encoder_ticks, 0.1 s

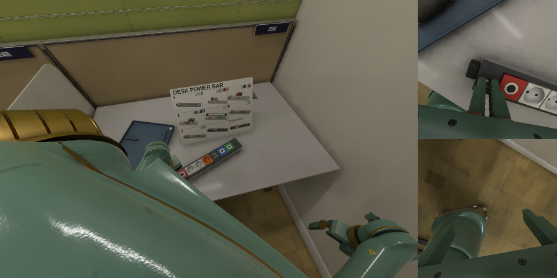R joints 5 -1 14 104 130 131 118, 358 -311 801, 0 0 -100, 0 -100 0, 110. L joints -31 -3 14 135 50 -124 109, 169 298 820, 0 0 -100, 98 -21 0, 8. Torso joints 398. Base. Head 37 56. Camera 103 43 1423, 45 34 -83, 61 -80 0
2106,2034,2203,3231,3532,3544,3391,110,1691,2016,2212,3585,2613,635,3286,8,398,0,0,2048,2472,2681

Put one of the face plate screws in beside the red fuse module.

2106,2034,2203,3231,3532,3544,3391,110,1690,2019,2209,3578,2606,649,3280,0,398,0,0,2048,2472,2680
